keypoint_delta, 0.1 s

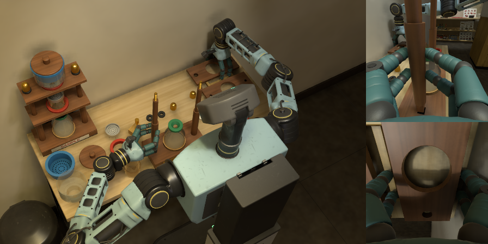R 241 1648 1393, 0 100 0, -50 0 87, 98, tips 18 -57 132, 19 57 131, -19 56 131, -19 -57 131. L -10 1509 951, 77 1 64, 64 2 -77, 19, tips 20 3 128, 19 -32 132, -19 -32 132, -19 3 127. Camera 1671, 5 83 56, 100 -6 0

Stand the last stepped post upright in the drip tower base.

R500500500502501496498501504t500500500i500500500m500500500r500500500 L494501505498500500519501479t500493497i500513498m500515497r500489494
